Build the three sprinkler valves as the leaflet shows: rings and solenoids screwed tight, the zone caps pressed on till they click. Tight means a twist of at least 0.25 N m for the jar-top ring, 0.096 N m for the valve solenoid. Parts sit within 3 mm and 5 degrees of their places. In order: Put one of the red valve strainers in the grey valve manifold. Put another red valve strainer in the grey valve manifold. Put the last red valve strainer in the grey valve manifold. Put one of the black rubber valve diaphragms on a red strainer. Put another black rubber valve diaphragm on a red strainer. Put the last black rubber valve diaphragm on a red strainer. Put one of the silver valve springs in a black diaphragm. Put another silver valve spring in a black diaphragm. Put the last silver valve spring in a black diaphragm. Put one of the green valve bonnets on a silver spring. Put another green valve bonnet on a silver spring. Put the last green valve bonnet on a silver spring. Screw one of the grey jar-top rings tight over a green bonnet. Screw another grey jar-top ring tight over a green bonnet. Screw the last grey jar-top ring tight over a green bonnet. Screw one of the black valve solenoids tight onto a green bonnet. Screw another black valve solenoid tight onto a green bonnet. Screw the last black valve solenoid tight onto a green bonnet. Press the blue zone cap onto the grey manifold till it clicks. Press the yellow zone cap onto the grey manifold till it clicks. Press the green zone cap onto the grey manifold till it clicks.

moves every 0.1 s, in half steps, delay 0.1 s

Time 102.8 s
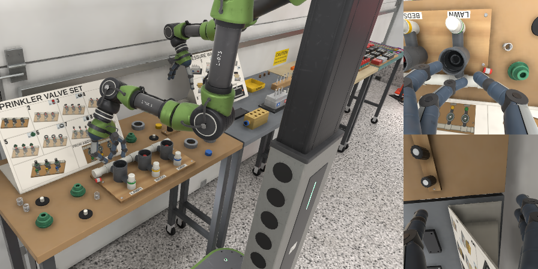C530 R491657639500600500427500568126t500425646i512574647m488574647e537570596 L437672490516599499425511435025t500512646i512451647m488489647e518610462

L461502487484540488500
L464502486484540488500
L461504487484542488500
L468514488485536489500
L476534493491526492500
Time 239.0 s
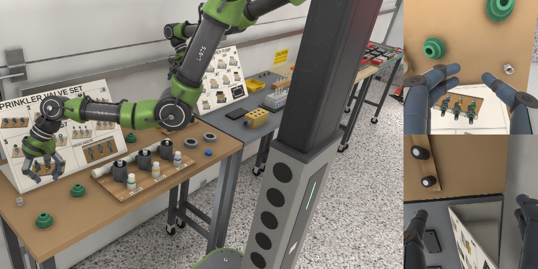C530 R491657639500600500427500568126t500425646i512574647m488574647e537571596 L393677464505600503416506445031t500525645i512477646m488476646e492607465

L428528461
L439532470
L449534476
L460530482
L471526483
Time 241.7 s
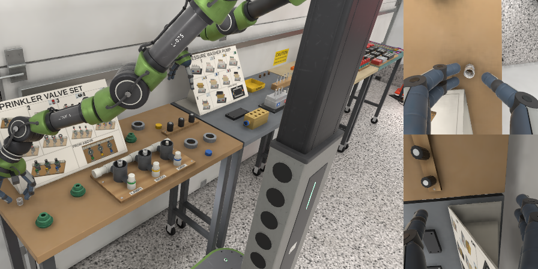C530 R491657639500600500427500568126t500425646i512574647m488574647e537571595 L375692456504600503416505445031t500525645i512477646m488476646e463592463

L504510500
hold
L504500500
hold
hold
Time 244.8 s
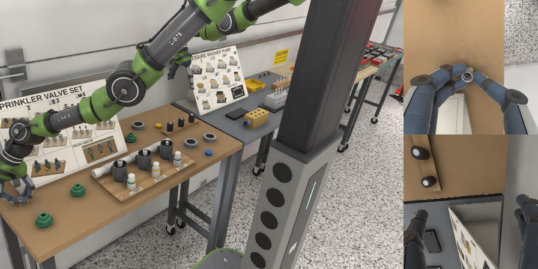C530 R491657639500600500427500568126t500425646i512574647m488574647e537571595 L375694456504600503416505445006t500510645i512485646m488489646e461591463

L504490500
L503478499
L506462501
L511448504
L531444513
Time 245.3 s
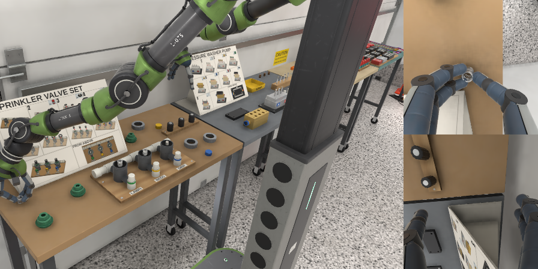C530 R491657639500600500427500568126t500425646i512574647m488574647e537571595 L375691456504600502416505445006t500510645i512486646m488489646e463593463

L554446526
L576454537
L586462543
L591468546
L591472546
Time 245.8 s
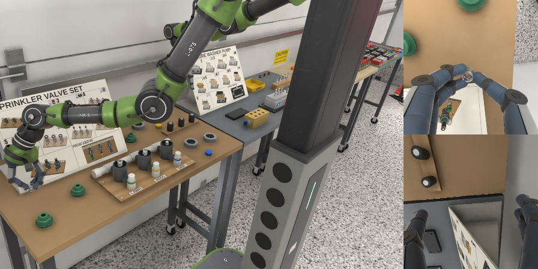C530 R491657639500600500427500568126t500425646i512574647m488574647e537571595 L387681462504600502416504445006t500510645i512486646m488489646e486604464

L590474545
L591472543499500497500
L591470543
L591468543
L590470545501500498500
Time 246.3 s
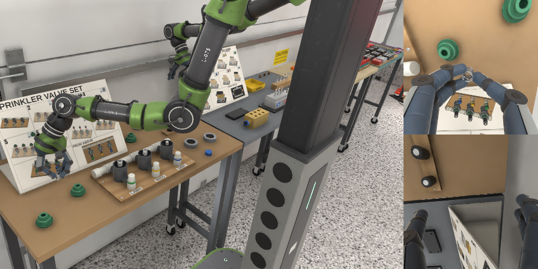C530 R491657639500600500427500568126t500425646i512574647m488574647e537571596 L403676471504600502416505445006t500510645i512486646m488489646e500609465

L590472545
L592474544
L592474544
L590474547
L588476551501500498500
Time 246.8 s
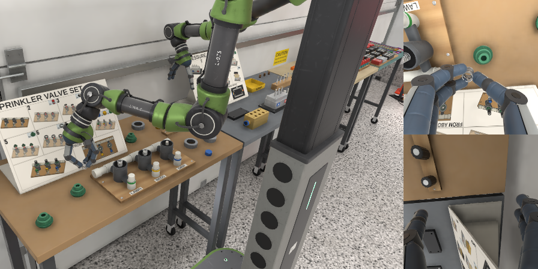C530 R491657639500600500427500568126t500425646i512574647m488574647e537570596 L421670480504600502416505445006t500510645i512486646m488489646e516610463

L585482556
L581490560
L577496563
L575498566
L576500569
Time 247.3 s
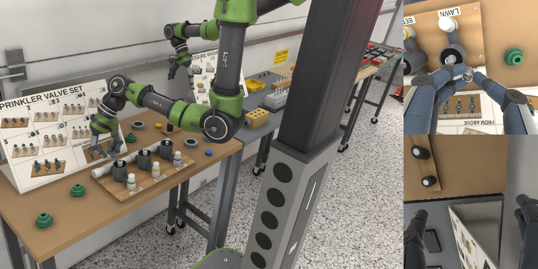C530 R491657639500600500427500568126t500425646i512574647m488574647e537570596 L440667493505600502416505445006t500510645i512486646m488489646e527610457

L575502571
L576502569
L576502569
L576500569
L575500571
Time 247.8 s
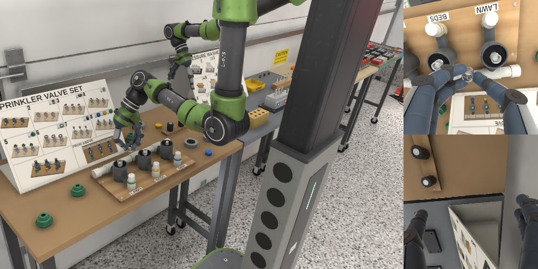C530 R491657639500600500427500568126t500425646i512574647m488574647e537570596 L453668506505600502416505445006t500510645i512486646m488489646e527610453

L575500571
L575500571
L576498569
L573498565
L569500560
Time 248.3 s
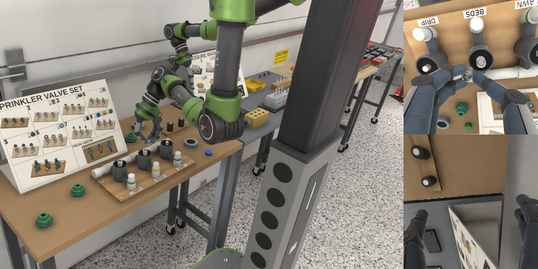C530 R491657639500600500427500568126t500425646i512574647m488574647e537570596 L468668521504600502416505445006t500510645i512486646m488489646e523610454

L560504555
L551510548
L542514540
L531518530
L522520517t500496499i500507497m500502499
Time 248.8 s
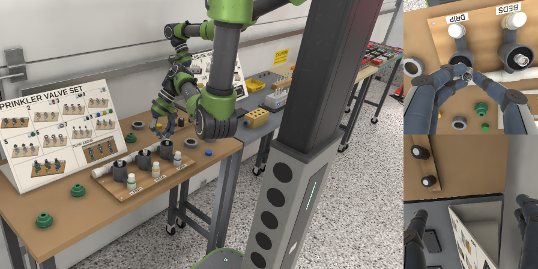C530 R491657639500600500427500568126t500425646i512574647m488574647e537570596 L480669532505600502416505445006t500510645i512486646m488489646e520610458

L514516508
L508510502501500498500
hold
hold
hold
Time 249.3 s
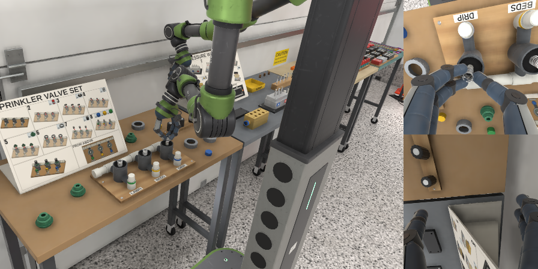C530 R491657639500600500427500568126t500425646i512574647m488574647e537570596 L483672535506600503416506445006t500511646i512487646m488490646e519610460

hold
hold
L501502498
L499502497
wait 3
L499500497
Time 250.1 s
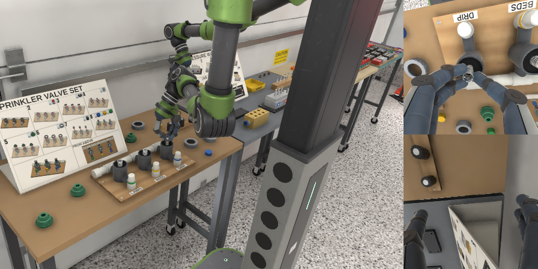C530 R491657639500600500427500568126t500425646i512574647m488574647e537570596 L483672534506600503416506445006t500511646i512487646m488490646e519610460

hold
L499502497
hold
L501502498
hold
L501500498
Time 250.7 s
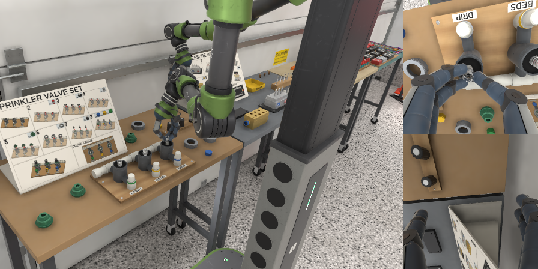C530 R491657639500600500427500568126t500425646i512574647m488574647e537570596 L482673534506600503416506445006t500511646i512487646m488490646e519610460

hold
Lt500494498m500501500
hold
hold
L501500498
hold
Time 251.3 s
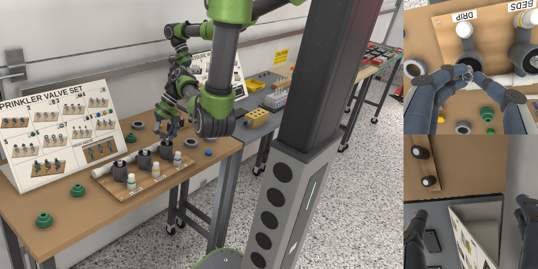C530 R491657639500600500427500568126t500425646i512574647m488574647e537570596 L482673534506600503416506445006t500511645i512486646m488489646e519610460

L503502499
L503502499
L503504499
L501504498
L500504500
L500504500
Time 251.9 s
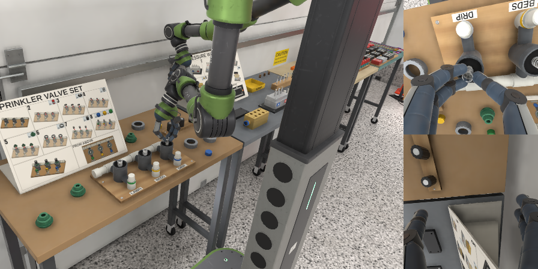C530 R491657639500600500427500568126t500425646i512574647m488574647e537570596 L483674534506600503416506445006t500511645i512486646m488489646e519610460

L500506500
L501506498
hold
L502504497
hold
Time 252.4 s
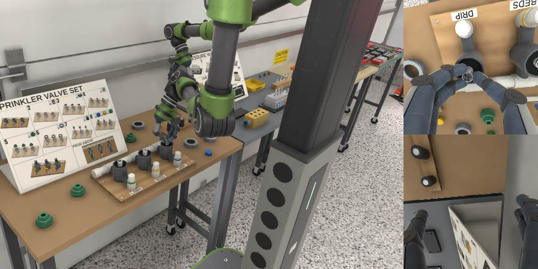C530 R491657639500600500427500568126t500425646i512574647m488574647e537570596 L482675535506600503416506445006t500511645i512486646m488489646e519610460

hold
hold
hold
Lt500497499i500503499
Lt500501500i500501500m500501500
Lt500502500i500499500m500498500
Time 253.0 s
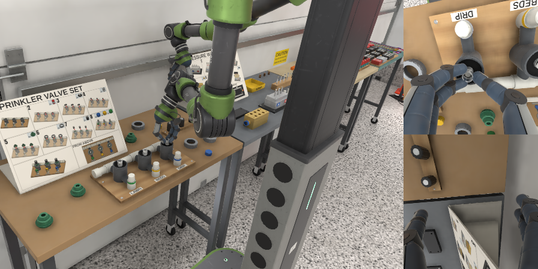C530 R491657639500600500427500568126t500425646i512574647m488574647e537570596 L483676534506600503416506445006t500511646i512486646m488489646e519610460

Lt500503500i500497500m500497500
Lt500503500i500496500m500495500
Lt500509500i500491500m500492500
Lt500513500i500489500m500489500
Lt500510500i500493500
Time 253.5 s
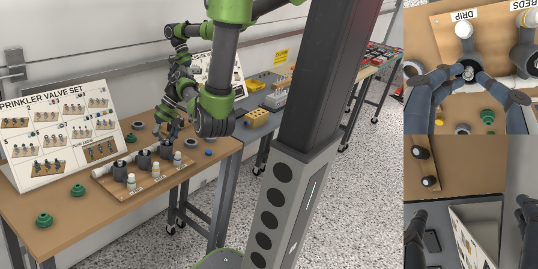C530 R491657639500600500427500568126t500425646i512574647m488574647e537570596 L483676534506600503416506445020t500518646i512479646m488483646e519610460

Li500498500m500494500
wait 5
L501498498
L500496500
L500490500
L502482501
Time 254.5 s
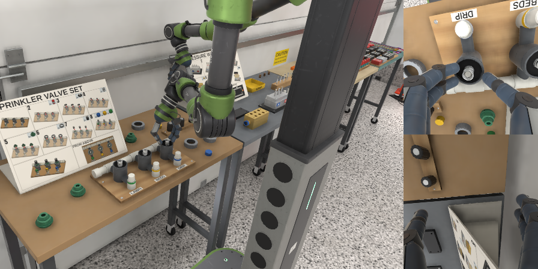C530 R491657639500600500427500568126t500425646i512574647m488574647e537570596 L482675535506600503416506445034t500526646i512475646m488475647e519610460

L503476499
L503472499
L502472497
L501476498
L501484498
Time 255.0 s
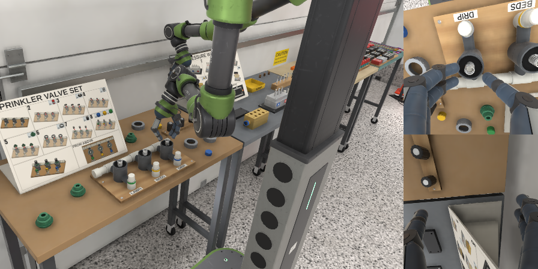C530 R491657639500600500427500568126t500425646i512574647m488574647e537570596 L483671535506600503416506445034t500526646i512475646m488475647e519610460

L501490498
hold
hold
hold
L496498502500506500500t500504499i500496500m500496500
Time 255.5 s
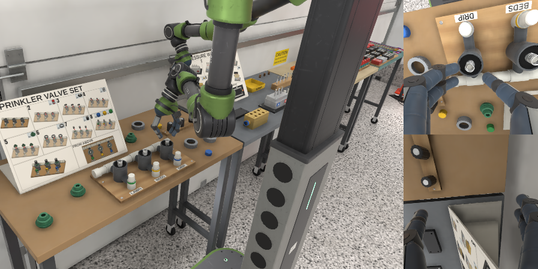C530 R491657639500600500427500568126t500425646i512574647m488574647e537570596 L483669535506600503416506445034t500526646i512475646m488475647e519610460

L489498507500510500500t500507499i500493500m500493500
L479498516499518502500t500506500
L474498522501524503500
L464496530501530503500
L458496536501536503500t500501500
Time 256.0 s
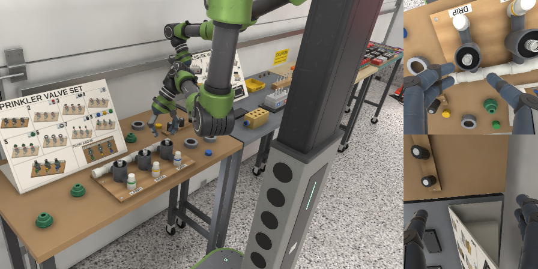C530 R491657639500600500427500568126t500425646i512574647m488574647e537570596 L479669537505600502411506455047t500532646i512469646m488468647e519610462

L449500540501540503500
L445504544501542503500
L437510549501544503500
L432516551501544503500
L429520551501544503500
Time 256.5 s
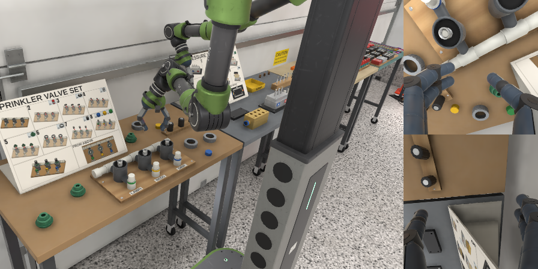C530 R491657639500600500427500568126t500425646i512574647m488574647e537570596 L467670548505600500401505485048t500533645i512468646m488468647e515610471

L429522551501544503500
L432522551501542503500
L434522547503540502500
L439526541503536502500
L446530534503530502500
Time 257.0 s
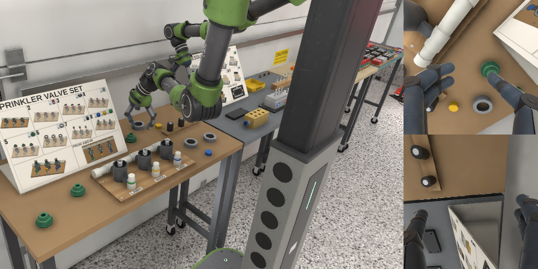C530 R491657639500600500427500568126t500425646i512574647m488574647e537571596 L454675557504600499401504512048t500533645i512468646m488468647e510609479

L455536527502520501500
L459540520
L466540515
L474534513
L484522507
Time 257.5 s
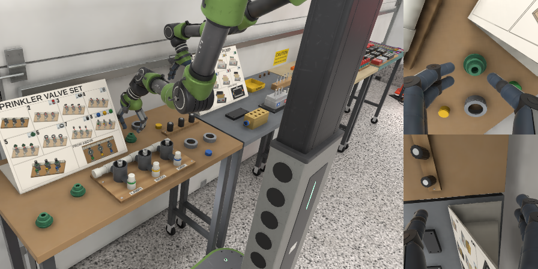C530 R491657639500600500427500568126t500425646i512574647m488574647e537571595 L444683563504600499403504523048t500533645i512468646m488468647e504606486

hold
hold
hold
hold
L503508499
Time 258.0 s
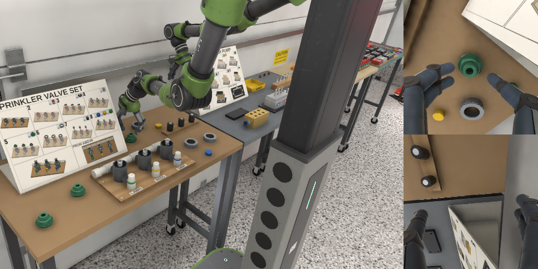C530 R491657639500600500427500568126t500425646i512574647m488574647e537571595 L443685563504600499403504523048t500533645i512468646m488468647e502605489

L503516499
L501526498
L502530497
L502530497
L502526497
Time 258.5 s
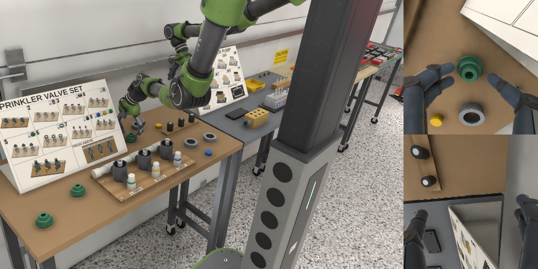C530 R491657639500600500427500568126t500425646i512574647m488574647e537571595 L443689563504600499403504523048t500533645i512468646m488468647e502605490

L502520497
L501514498
hold
hold
hold
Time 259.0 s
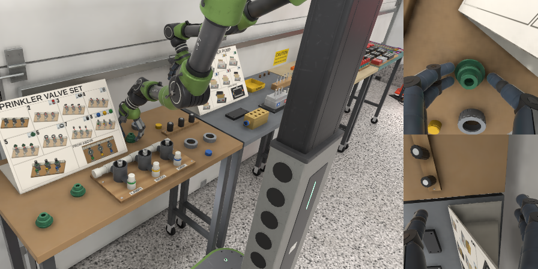C530 R491657639500600500427500568126t500425646i512574647m488574647e537571595 L443693563503600499403504523048t500533645i512468646m488468647e501604491

hold
Lt500492500i500508500m500508500
Lt500488500i500511500m500512500
Lt500488500i500511500m500512500
Lt500489500i500511500m500512500
Lt500498499i500500499m500502499
Lt500494497i500502498m500504498
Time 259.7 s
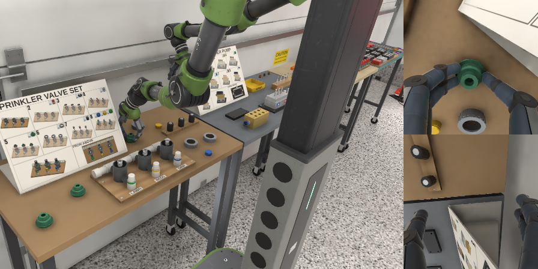C530 R491657639500600500427500568126t500425646i512574647m488574647e537571595 L443693563503600499403504523030t500524646i512478647m488477648e501604491

Lt500490495i500505497m500507496
Li500506498
Lt500490497i500508498m500510497
hold
hold
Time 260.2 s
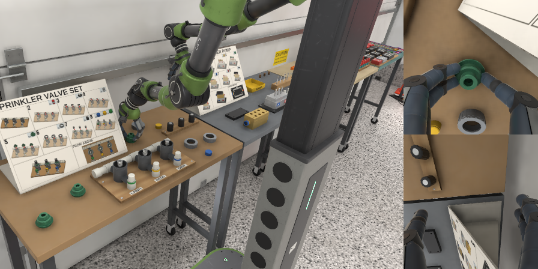C530 R491657639500600500427500568126t500425646i512574647m488574647e537571595 L443693563503600499403504523029t500522645i512477646m488477646e501604491

Lt500495499i500504499m500505499
Lt500499500i500499500m500499500
Lt500501500i500498500m500498500
Lt500502500i500498500m500498500
hold
hold
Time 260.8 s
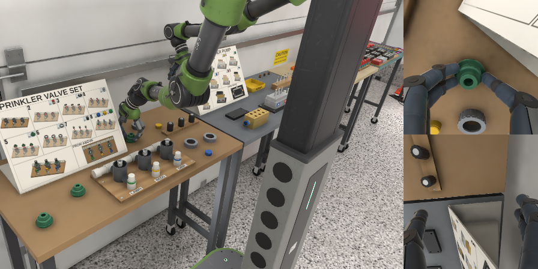C530 R491657639500600500427500568126t500425646i512574647m488574647e537571595 L443693563503600499403504523032t500524645i512475646m488474646e501604491

hold
L503500499
Lt500501500i500499500
L503502499t500502500
hold
Lt500501500
L501500498
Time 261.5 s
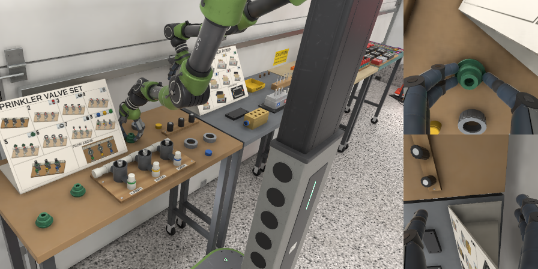C530 R491657639500600500427500568126t500425646i512574647m488574647e537571595 L443693564503600499403504523036t500527645i512474646m488474646e501604491

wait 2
Lt500497500i500503500m500504500
Lt500489500i500511500m500511500
hold
Lt500498499i500501499m500502499
Lt500495497i500504497m500505497
Lt500492496i500506497m500507497
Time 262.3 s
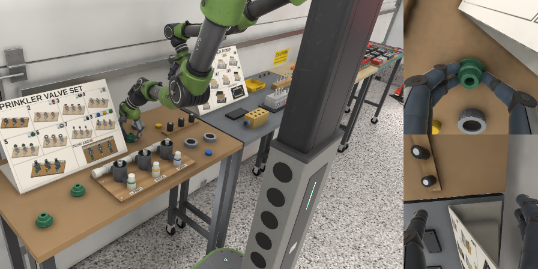C530 R491657639500600500427500568126t500425646i512574647m488574647e537571595 L443693564503600499403503523031t500524646i512476648m488476648e501604491

hold
hold
L504488498t500491498i500508498m500509498
L504474498
L508454498
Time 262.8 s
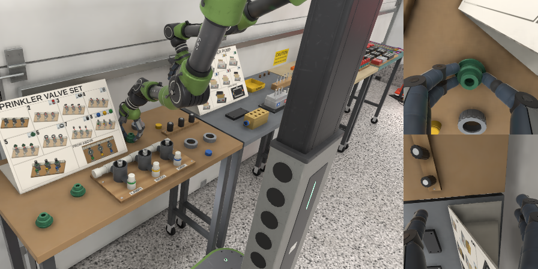C530 R491657639500600500427500568126t500425646i512574647m488574647e537571595 L443693564504600499403504523030t500523644i512476646m488476647e501604491

L515440495
L528436484
L541438473
L552442465
L557444461
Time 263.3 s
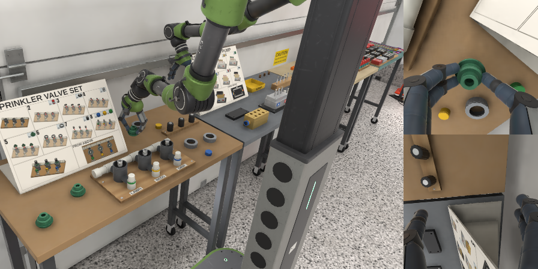C530 R491657639500600500427500568126t500425646i512574647m488574647e537571595 L447682562503600499403503523030t500523645i512476646m488476647e505607485

L561446459
L562448457
L564456454500498500500
L567464451
L571472449
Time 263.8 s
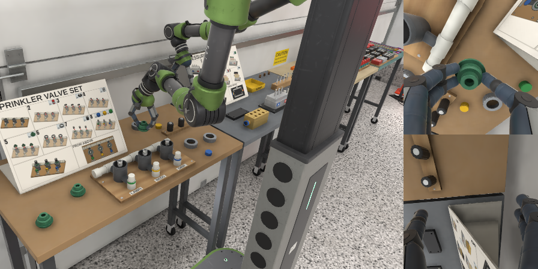C530 R491657639500600500427500568126t500425646i512574647m488574647e537571596 L459672554503600500403503523030t500523645i512476646m488476647e513610473

L572478447
L572482447
L569486448
L563490451
L555498453
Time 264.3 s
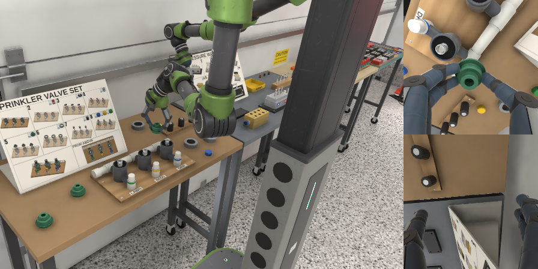C530 R491657639500600500427500568126t500425646i512574647m488574647e537570596 L473667544503600500402503522030t500523645i512476646m488476647e520610459

L546506460
L538510466
L527514477
L518516485
hold
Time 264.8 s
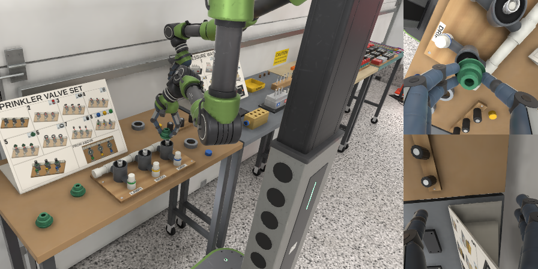C530 R491657639500600500427500568126t500425646i512574647m488574647e537570596 L483668536503600500402503522030t500523645i512476646m488476647e522609449

hold
hold
hold
L501504498
L502510497
L503514499
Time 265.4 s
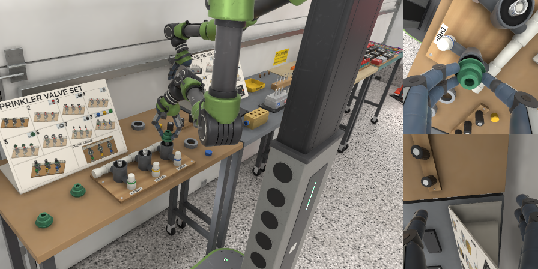C530 R491657639500600500427500568126t500425646i512574647m488574647e537570596 L483670535503600499402503522030t500523645i512476646m488476647e522609448

L503516499
L503514499
L501512498
L501508498
hold
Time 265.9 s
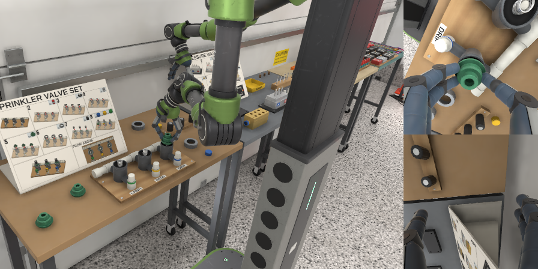C530 R491657639500600500427500568126t500425646i512574647m488574647e537570596 L484673535503600499402503522030t500523645i512476646m488476647e522609448

L501502498
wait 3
L501500498
hold
L501502498
L501502498
L501502498
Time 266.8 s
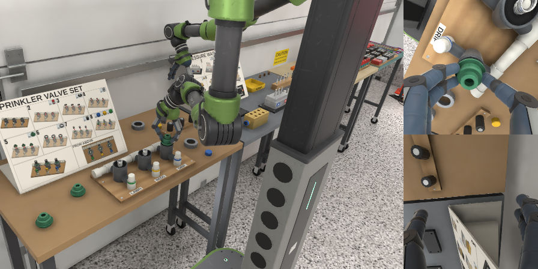C530 R491657639500600500427500568126t500425646i512574647m488574647e537570596 L483674535503600499402503522030t500523645i512476646m488476647e522609448

L501504498
L501504498
L501504498
hold
L501502498
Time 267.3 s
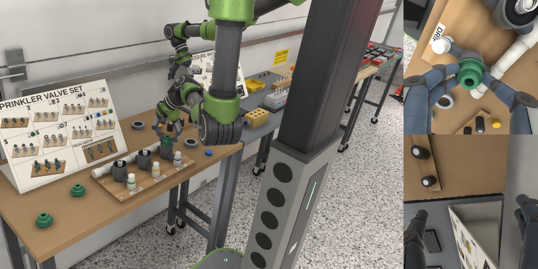C530 R491657639500600500427500568126t500425646i512574647m488574647e537570596 L483675535503600500402503522030t500523645i512476646m488476647e522609448

hold
hold
hold
Lt500493498i500506499m500507498
Lt500498499i500502499m500502499
L503500499t500501500i500499500m500499500
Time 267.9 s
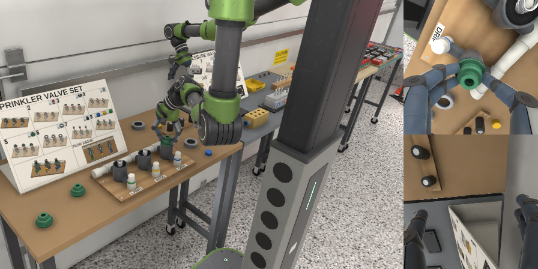C530 R491657639500600500427500568126t500425646i512574647m488574647e537570596 L483675535503600500402503522030t500523645i512476647m488476647e522609449

Lt500503500i500498500m500498500
Lt500504500i500496500m500496500
L502500497t500504500i500495500m500495500
Lt500507501i500494500m500493500
Li500496500m500496500
